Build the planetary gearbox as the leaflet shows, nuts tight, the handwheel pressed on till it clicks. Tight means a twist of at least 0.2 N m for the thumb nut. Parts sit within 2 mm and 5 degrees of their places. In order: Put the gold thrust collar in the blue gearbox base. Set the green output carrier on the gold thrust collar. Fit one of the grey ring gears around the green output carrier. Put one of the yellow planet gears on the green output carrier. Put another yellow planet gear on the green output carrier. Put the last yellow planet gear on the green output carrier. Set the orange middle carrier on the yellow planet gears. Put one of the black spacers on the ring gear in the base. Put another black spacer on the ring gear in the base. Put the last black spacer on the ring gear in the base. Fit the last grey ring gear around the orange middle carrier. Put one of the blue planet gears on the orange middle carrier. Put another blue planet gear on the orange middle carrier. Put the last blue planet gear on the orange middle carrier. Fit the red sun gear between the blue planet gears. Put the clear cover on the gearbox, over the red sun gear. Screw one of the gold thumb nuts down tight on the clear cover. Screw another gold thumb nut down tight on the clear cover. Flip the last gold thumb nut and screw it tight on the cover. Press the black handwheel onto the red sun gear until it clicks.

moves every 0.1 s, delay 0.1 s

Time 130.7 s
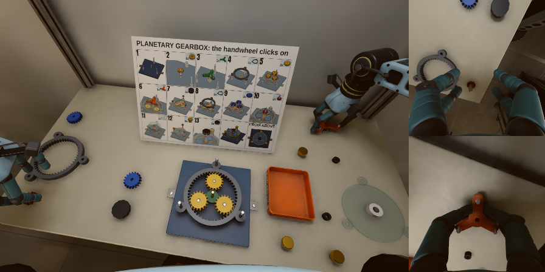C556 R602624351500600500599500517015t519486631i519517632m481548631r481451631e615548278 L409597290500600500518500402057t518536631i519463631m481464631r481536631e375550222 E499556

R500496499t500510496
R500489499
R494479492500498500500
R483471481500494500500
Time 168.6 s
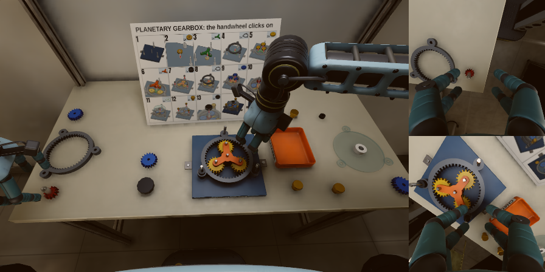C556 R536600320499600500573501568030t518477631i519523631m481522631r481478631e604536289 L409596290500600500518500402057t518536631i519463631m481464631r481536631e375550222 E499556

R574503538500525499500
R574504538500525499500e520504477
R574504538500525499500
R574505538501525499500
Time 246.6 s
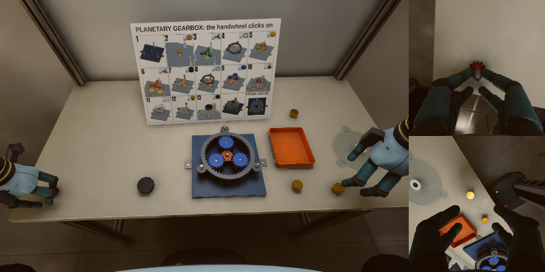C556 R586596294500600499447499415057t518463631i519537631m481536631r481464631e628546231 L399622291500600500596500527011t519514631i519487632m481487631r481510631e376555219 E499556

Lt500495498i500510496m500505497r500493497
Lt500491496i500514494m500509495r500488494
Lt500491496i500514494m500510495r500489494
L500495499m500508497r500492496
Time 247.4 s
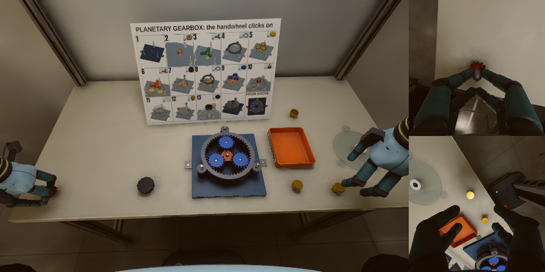C556 R586596294500600499447499415057t518463631i519537631m481536631r481464631e629546231 L399619291500600500596500527009t519513630i519488631m481492629r481504629e376555218 E499556

L557466510500513500500
L568472513500518500500
L574477513500521500500
L577482513500522499500
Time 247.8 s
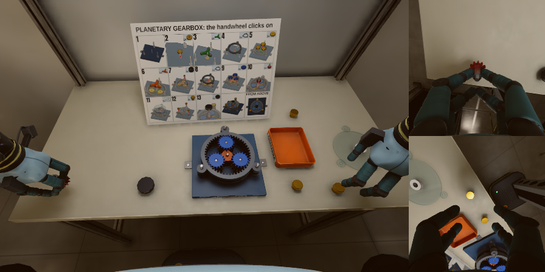C555 R586596294500600499447499415057t518463631i519537631m481536631r481464631e628546231 L415609294499600501599500515009t519513630i519488631m481492629r481504629e374551229 E499556

L578485513500522499500e513463585
L580487513499521499500e526460590
L580488513500521499500e537460587
L580490513500522499500e548466582
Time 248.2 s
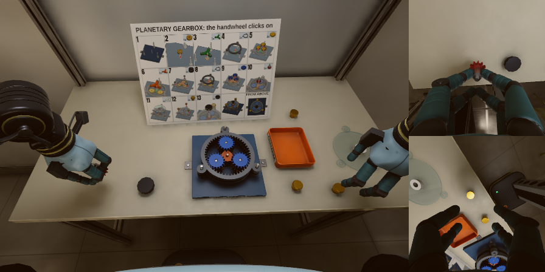C556 R586597294500600499447499415057t518463631i519537631m481536631r481464631e628546231 L439604298499600500600501491009t519513630i519488631m481492629r481504629e377540256 E499556

L580491513500522498500e557472574
L580493513500522498500
L580494513500522498500
L580495513500522498500
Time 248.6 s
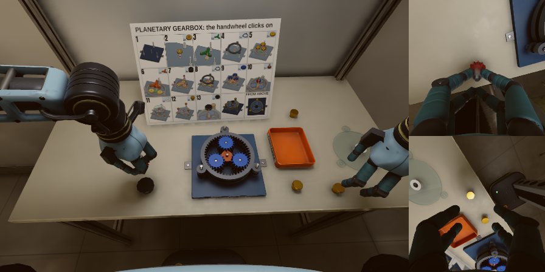C556 R586596293500600499447499415057t518463631i519537631m481536631r481464631e628546230 L465600303498600500595502467009t519513630i519488631m481492629r481504629e394529282 E499556

L580496514500522498500
L580498513500521498500e574501535
L578499513501519498500e574503527
L572501512501515498500e569504519
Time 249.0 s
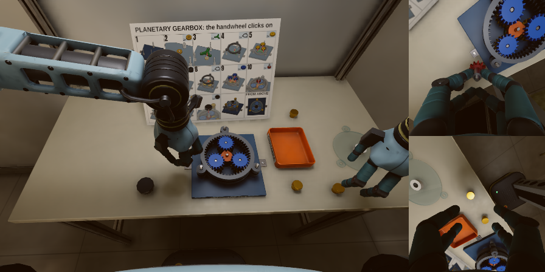C556 R586596293500600499447499415057t518463631i519537631m481536631r481464631e628546230 L490599307499600499584501446009t519513630i519488631m481492629r481504629e417528297 E499556

L562504510501510498500
L545508507
L526512504
L511512502
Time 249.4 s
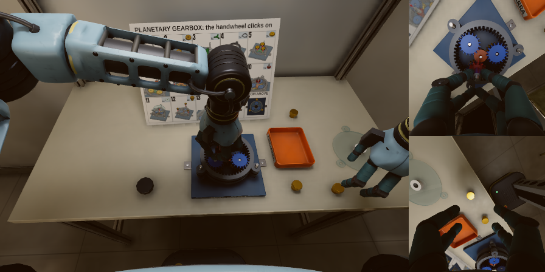C556 R585596293500600499447499415057t518463631i519537631m481536631r481464631e628546230 L511600311499600499576500435009t519513630i519488631m481492629r481504629e437529302 E499556

L503509500501500499500
L500505500
R499499499
hold
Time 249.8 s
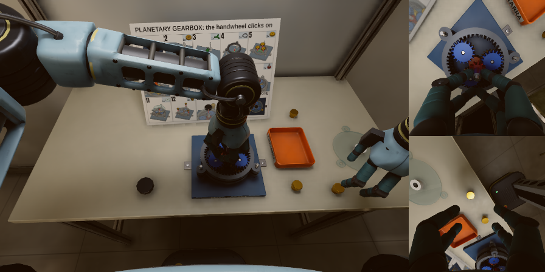C556 R585596293500600499447499415057t518463631i519537631m481536631r481464631e628546230 L514603312500600500576500434009t519513630i519488631m481492629r481504629e440531302 E499556

L499500499
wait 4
L499499498
hold
L498499498
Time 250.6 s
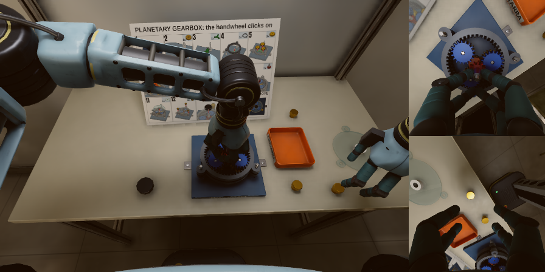C556 R585596293499600499447499415057t518463631i519537631m481536631r481464631e628546230 L514604312500600500576500435009t519513630i519488631m481492629r481504629e440531302 E499556

hold
hold
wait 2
L498500501500499500500
L498500503500498500500
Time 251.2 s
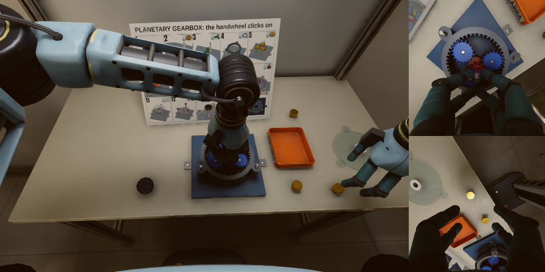C556 R585596293499600499447499415057t518463631i519537631m481536631r481464631e628546230 L514604311500600500576500435009t519513630i519488631m481492629r481504629e440531302 E499556

L498502503
L498504502
L499506500
L499507499
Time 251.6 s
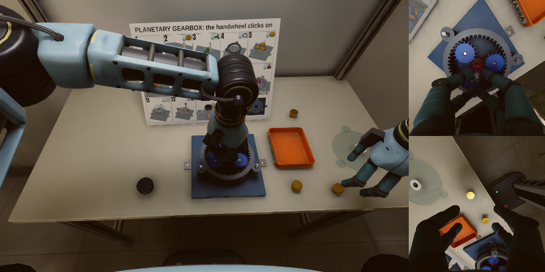C556 R585596293499600499447499415057t518463631i519537631m481536631r481464631e628546230 L514605313500600500577500436009t519513630i519488631m481492629r481504629e440532303 E499556

L499507499
L499507499
L499507499
L499507499
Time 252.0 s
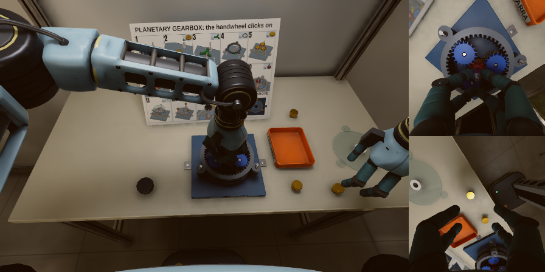C556 R585596293499600499447499415057t518463631i519537631m481536631r481464631e628546230 L514607313500600500577500436009t519513630i519488631m481492629r481504629e440533303 E499556

L499505499
hold
hold
hold
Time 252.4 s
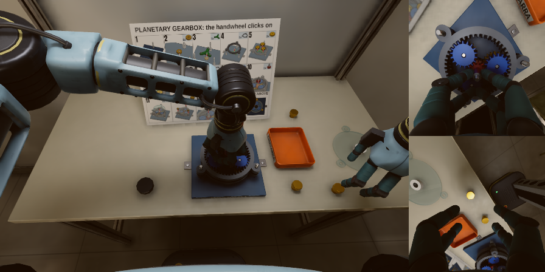C556 R585596293499600499447499415057t518463631i519537631m481536631r481464631e628546230 L514609313500600500577500436009t519513630i519488631m481492629r481504629e440534303 E499556

R504500505500504500500t500503500i500496500m500496500r500503500 L499499499t500493498i500512496m500506498r500494498
R512501513500510500500t500505500i500495500m500495500r500505500 Lt500497499i500505498m500502499r500497499
R525503527500521500500i500495500 L499498499t500501500i500499500m500499500r500501500
R537505541500532500500i500496500m500496500r500504500 L499497499t500503500i500497500m500497500r500503500
R547507552500541499500t500507498i500489498m500489498r500510498 L499491499t500505500i500495500m500495500r500505500
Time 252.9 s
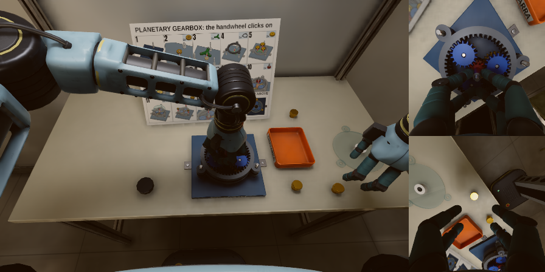C556 R589597297499600499439499421050t518467631i519533631m481532631r481468631e628546232 L514609313500600500577500436010t519514631i519487631m481491629r481505629e440534303 E499556

R553509560500546499500t500501500i500499500m500499500r500501500 L496484497t500509500i500491500m500491501r500513501
R556511562501548499500 L482477488t500507500m500490501r500513501
R555513561501547499500m500505501r500496501 L465474477t500503500m500492501r500512501
R548514553501539498500 L446476467m500494501r500507501
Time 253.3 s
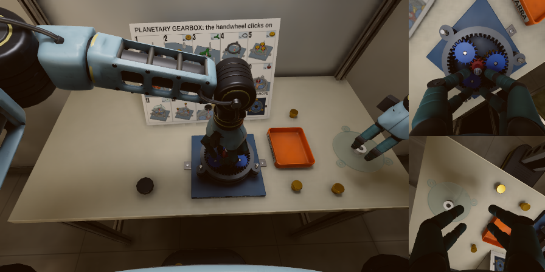C556 R605600315498600498410498457042t518470631i519529631m481528631r481472630e628545243 L512605312500600500577500436025t519522631i519480631m481484630r481514630e438532302 E499556

R539516543501529498500 L434479463r500504501
R525517527502517498500 L427484462e430488473
R513516514 L424487464e428492465
R505511504 L422489467e426498456
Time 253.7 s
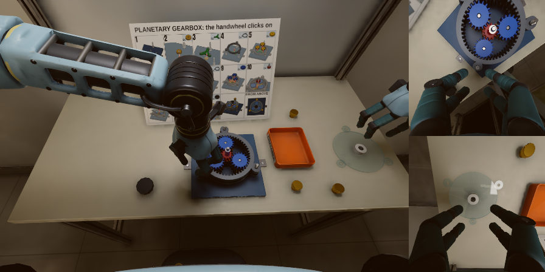C556 R619605330498600498400498493045t518469631i519531631m481531631r481469631e626546255 L494598301501600501577500436028t519522631i519477631m481479631r481521631e418526297 E499556

R501506500 L421490471e426507447
L422491484e430514440
L422493498e438521435
L419494507e445526427
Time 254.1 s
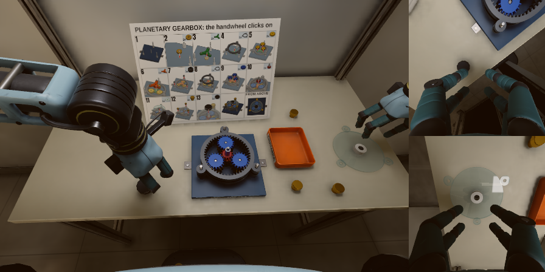C556 R621608332499600500400499495045t518469631i519531631m481531631r481469631e626547256 L469594293501600501577500436028t519522631i519477631m481478631r481521631e393527281 E499556

L413495508
L408495501
R499498499 L407496491
L411498481
